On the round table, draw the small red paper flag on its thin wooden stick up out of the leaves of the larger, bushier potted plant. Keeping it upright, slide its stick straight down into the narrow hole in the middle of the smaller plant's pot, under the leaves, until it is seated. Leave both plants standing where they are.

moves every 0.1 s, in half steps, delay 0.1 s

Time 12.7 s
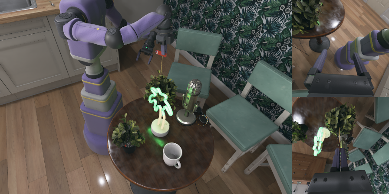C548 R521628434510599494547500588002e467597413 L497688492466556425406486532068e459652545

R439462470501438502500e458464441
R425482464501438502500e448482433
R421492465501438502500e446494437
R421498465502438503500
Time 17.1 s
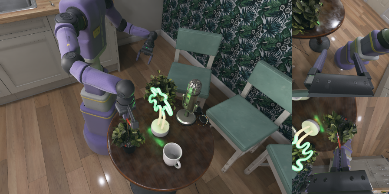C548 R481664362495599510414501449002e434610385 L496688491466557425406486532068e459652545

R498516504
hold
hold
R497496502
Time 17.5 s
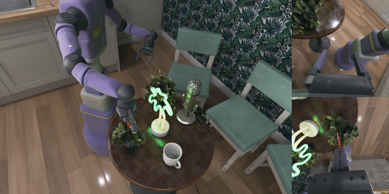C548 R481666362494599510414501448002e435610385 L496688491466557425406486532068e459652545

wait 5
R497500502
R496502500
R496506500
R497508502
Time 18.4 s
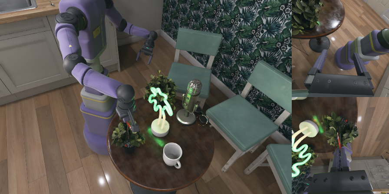C548 R481667362494599510414501448002e435611385 L496688491466557425406486532068e459652544

R498508504
R498508504
R498506504
hold
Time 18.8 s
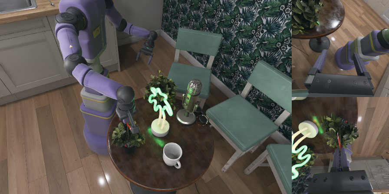C548 R481668362495599510414501449002e435611385 L496688492466557425406486532068e459652544

hold
hold
R497498502
R494494502
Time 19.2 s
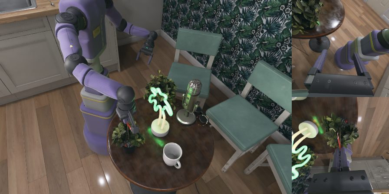C548 R481668362494599510414500449002e436611385 L496688492466557425406486532068e460652544

R495496503
R496502505
R498504504
hold
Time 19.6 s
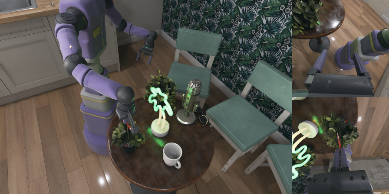C548 R481668362495599510414501449002e435611385 L496688492466557425406486532068e459652544

hold
R497502502
hold
R497496502
R497494502
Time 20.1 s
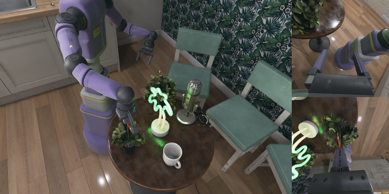C548 R481668362494599510414500449002e435611385 L496688491466557425406486532068e459652544

R497498502
R495504503
hold
R498502504
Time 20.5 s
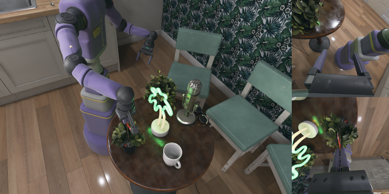C548 R480668362495599510414501448002e435611385 L496688492466557425406486532068e459652544

hold
hold
R495498503
R495494503
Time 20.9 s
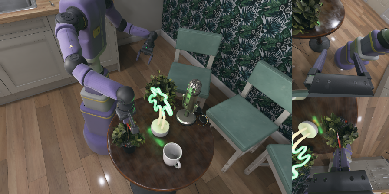C548 R481668362494599510414500448002e435611385 L496688492466557425406486532068e459652544

R496498505
R496504505
hold
hold
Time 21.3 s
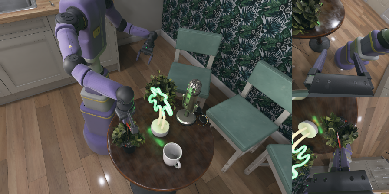C548 R480668362495599510414501448002e435611385 L496688492466557425406486532068e459652544

hold
R498498501
R500494500
R500498500
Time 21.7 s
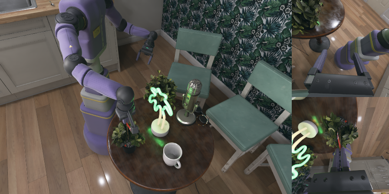C548 R481668361494599510414500449002e435611385 L496688491466557425406486532068e459652544

R497504502
hold
hold
hold
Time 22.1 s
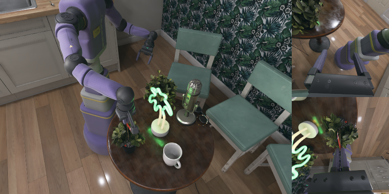C548 R481668361495599510414501449002e435611385 L496688492466557425406486532068e459652544

R496498505
R494494506
R494498506
R496504505
hold
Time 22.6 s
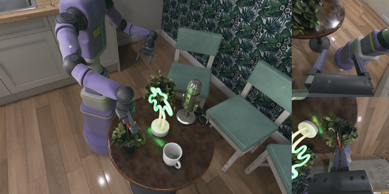C548 R480668362495599510414501448002e435611385 L496688491466557425406486532068e459652544

hold
hold
R498498501
R500494500
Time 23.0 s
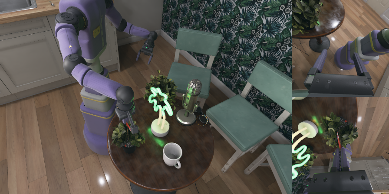C548 R480668362494599510414500448002e435611385 L496688492466557425406486532068e459652544

R498498501
R498504504
hold
hold
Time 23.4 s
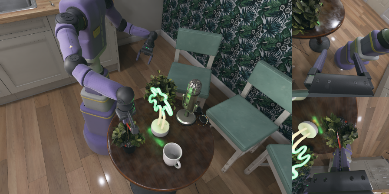C548 R481668361495599510414501449002e435611385 L496688492466557425406486532068e459652544

hold
R498498504
R498494504
R498498504
R498504504
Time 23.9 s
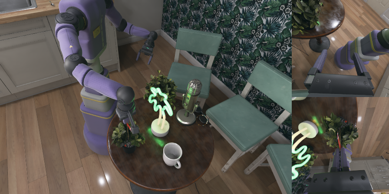C548 R481668361494599510414500448002e435611385 L496688491466557425406486532068e459652544

hold
hold
hold
R497492502
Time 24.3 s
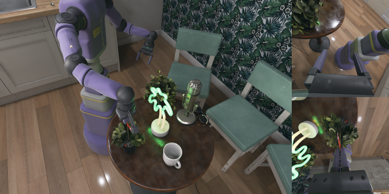C548 R481668362495599510414500449002e436612385 L496688492466557425406486532068e459652544

R497480502
R498460504
R498442504
R496436505
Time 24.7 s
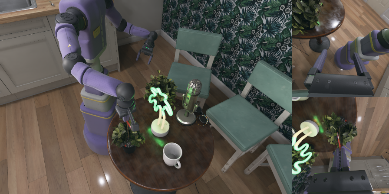C548 R481660361495599510414501449002e434608384 L496688491466557425406486532068e459652544

R498440504
R498454504
R498470504
hold
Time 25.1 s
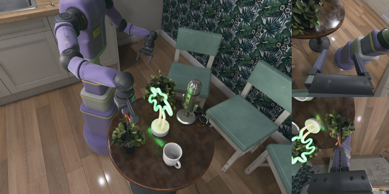C548 R481650362495599510414501449002e434605384 L496688491466557425406486532068e459652544

hold
R498498504
hold
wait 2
R498514504
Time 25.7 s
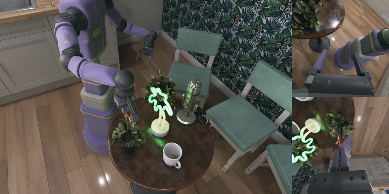C548 R481650362494599510414501448002e434604384 L496688491466557425406486532068e459652544

R498532504502502499500
R498550504503502501500
R498564504
R498556504
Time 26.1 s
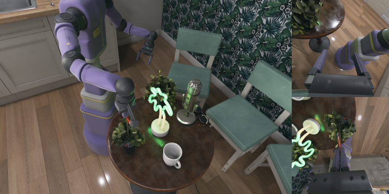C548 R481661362494599512414501449002e435609385 L496688491466557425406486532068e459652544

R498538504
R498518504
hold
hold
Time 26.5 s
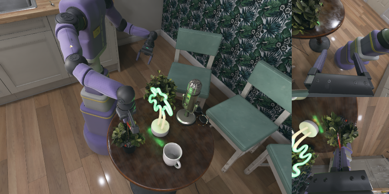C548 R481667362494599512414501449002e436611386 L496688491466557425406486532068e459652545

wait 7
R494500506
R494502506
R496504505
R496504505
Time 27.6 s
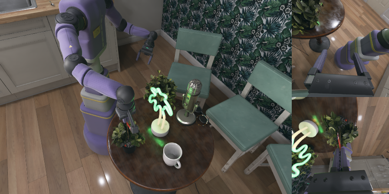C548 R480667362494599512414501449002e435611385 L496688491466557425406486532068e459652544

R496506505
R498504504
R498502504
hold
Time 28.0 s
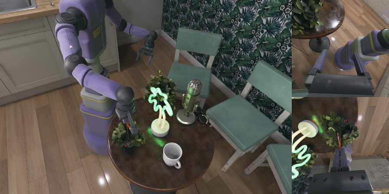C548 R480668362494599511414501449002e435612385 L496688492466557425406486532068e459652544

hold
R498496501
R497492499
R496498500
R495504503
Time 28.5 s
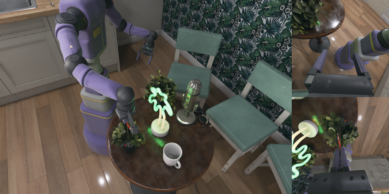C548 R480668362494599512414501449002e435612385 L496688491466557425406486532068e459652544

R498504504
hold
hold
hold
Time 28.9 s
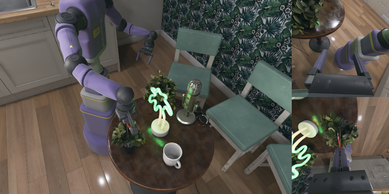C548 R480668362494599511414501449002e436612386 L496688492466557425406486532068e459652544

R498496501
R501492502
R501496502
R498504504
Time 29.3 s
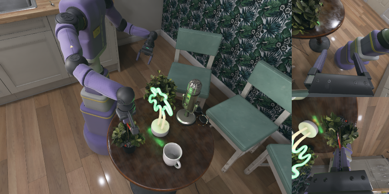C548 R481668361494599512414501449002e436612386 L496688491466557425406486532068e459652544

R496504505
hold
hold
hold
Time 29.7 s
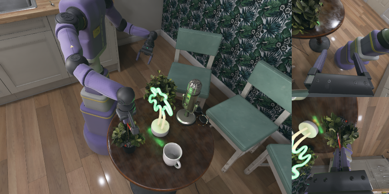C548 R481668361494599511414501449002e436612386 L496688492466557425406486532068e459652544

R496496505
R494492506
R493496504
R495504503
R498504504
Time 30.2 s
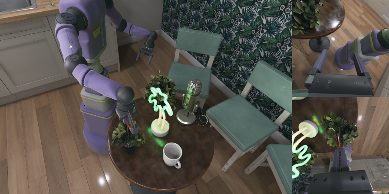C548 R480668362494599512414501449002e435612385 L496688491466557425406486532068e459652544

hold
R498502504
hold
R497500502
R498496501
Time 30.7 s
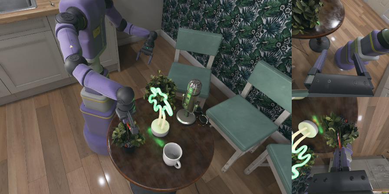C548 R481668362494599511414501449002e436612386 L496688492466557425406486532068e459652544

R497492499
R497496499
R497504502
hold
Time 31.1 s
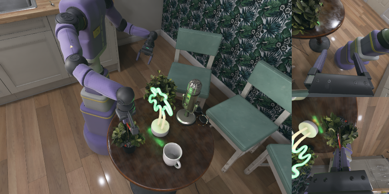C548 R481668361494599512414501449002e436612386 L496688491466557425406486532068e459652544

R498502504
R498502504
hold
R498500504
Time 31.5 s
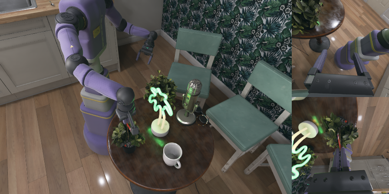C548 R481668361494599511414501449002e436612386 L496688492466557425406486532068e459652544

R494496506
R494492509
R494496509
R496504505
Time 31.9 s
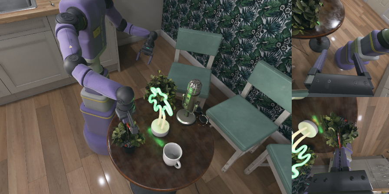C548 R480668362494599511414501449002e435612385 L496688491466557425406486532068e459652544

hold
R498502504
hold
hold
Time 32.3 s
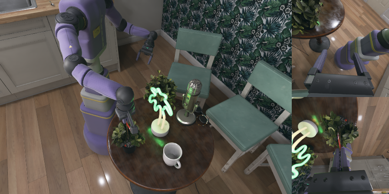C548 R480668362494599511414501449002e435612385 L496688492466557425406486532068e459652544

R497496499
R499492498
R499496498
R497504502
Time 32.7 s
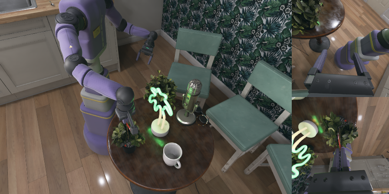C548 R480668361494599512414501449002e436612385 L496688491466557425406486532068e459652544

hold
R498502504
hold
hold
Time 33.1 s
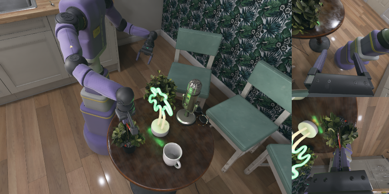C548 R480668361494599511414501449002e436612386 L496688492466557425406486532068e459652544

R498496501
R500492500
R500498500
R497504502
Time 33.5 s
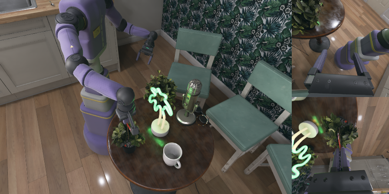C548 R481668361494599512414501449002e437612386 L496688491466557425406486532068e459652544

R496504505
hold
hold
hold
R498500504
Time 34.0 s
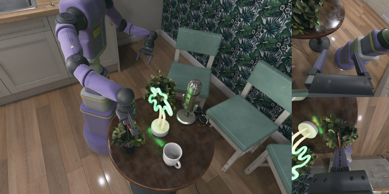C548 R481669361494599512414501449002e437612386 L496688491466557425406486532068e459652545

R498504504
R498508504
R498508504
R496508505
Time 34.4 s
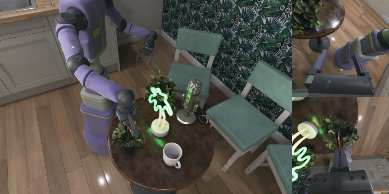C548 R481671361494599512414501449002e437613386 L496688491466557425406486532068e459652544

R496510505
R496510505
R499508506
R499508506
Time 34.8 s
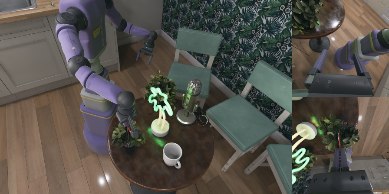C548 R481673361494599512414501449002e438614387 L496688491466557425406486532068e459652545

R497508507
R496508505
R496508505
R498508504
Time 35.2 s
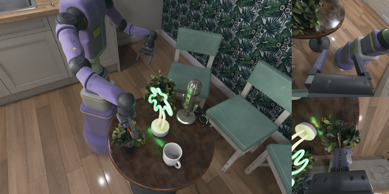C548 R481676361494599511414501449002e438615387 L496688491466557425406486532068e459652545

R498508504
R498508504
R496510505
R496510505
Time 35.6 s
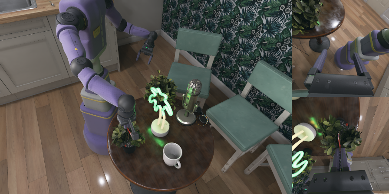C548 R481678361494599512414501449002e439616388 L496688491466557425406486532068e459652544

R498508504
R498508504
R496508505
R496504505
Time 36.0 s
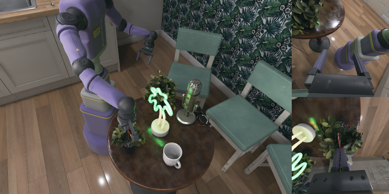C548 R481680361494599511414501449002e440618389 L496688492466557425406486532068e459652544

R498498504
hold
hold
hold
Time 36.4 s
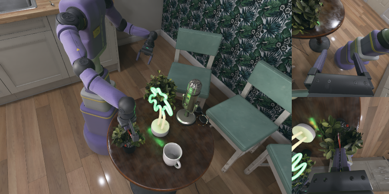C548 R481680361494599511414501449002e441618389 L496688491466557425406486532068e459652544

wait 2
R497498502500500500510
R497498502500500500506
R496496505
R495496503
R495494503
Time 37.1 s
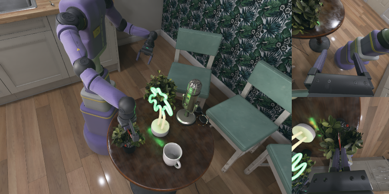C548 R481680361494599512414500449006e440617389 L496688492466557425406486532068e459652544

R496488505
R495484503
R495484503
R498488504
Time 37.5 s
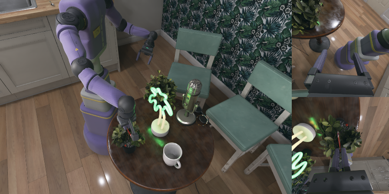C548 R480678361494599512414501449006e439616388 L496688491466557425406486532068e459652545

R498492504
hold
hold
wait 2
R496486505
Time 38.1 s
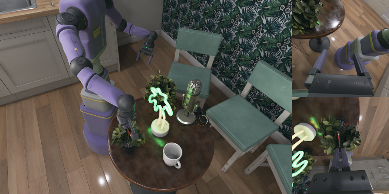C548 R481677361494599512414501449006e439616388 L496688491466557425406486532068e459652545

R496472505
R498456504
R498444504
R498434504
